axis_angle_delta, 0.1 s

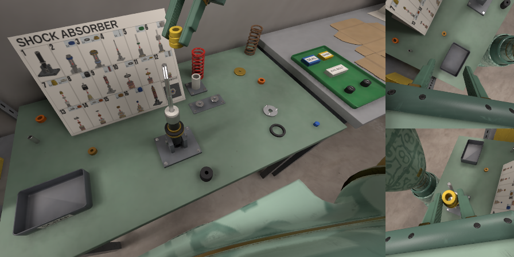R 462 -122 379, -37 59 -72, 85 53 -1, 30. L 454 327 364, 11 -33 -94, -96 -29 -1, 56. Camera 162 -27 544, 50 -21 -84, -39 -92 0

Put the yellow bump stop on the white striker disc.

right position: -0.2 0.4 0.0; gripper: 2.7
left position: 0.0 0.0 0.0
